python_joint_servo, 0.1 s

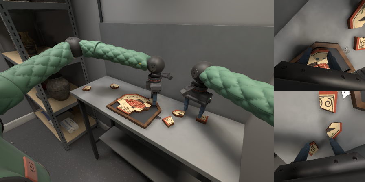R joints 101 54 -98 109 96 -89 -111, 741 -271 868, 0 0 -100, 25 97 0, 66. L joints 102 23 -99 103 -80 84 -152, 720 -59 862, 0 0 -100, -77 -64 0, 51. Torso joints 473. Base. Camera 186 -370 1286, 67 54 -51, 62 -79 -2
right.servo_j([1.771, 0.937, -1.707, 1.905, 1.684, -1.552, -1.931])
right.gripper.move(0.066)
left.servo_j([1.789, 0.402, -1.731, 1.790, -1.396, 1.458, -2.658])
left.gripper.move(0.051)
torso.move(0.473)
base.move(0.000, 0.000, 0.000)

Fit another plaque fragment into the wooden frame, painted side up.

left.servo_j([1.785, 0.404, -1.733, 1.793, -1.401, 1.455, -2.656])
left.gripper.move(0.041)
